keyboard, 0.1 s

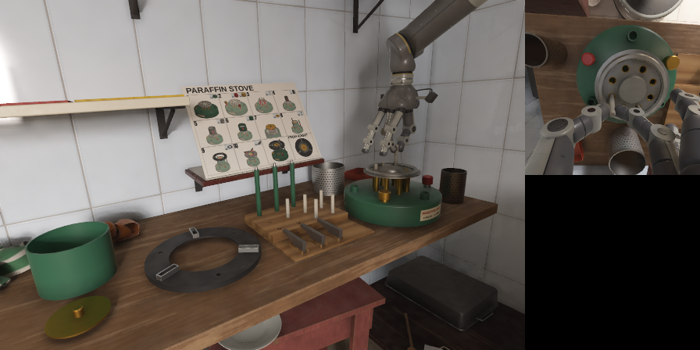R 398 161 875, -3 100 -1, -88 -3 -48, 5, tips 0 -16 175, 30 94 176, 0 12 178, -30 98 175. Base. Camera 355, -2 25 97, 100 6 0

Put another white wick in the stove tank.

> f2 x5 thumb 0 1 -1 middle 0 1 1
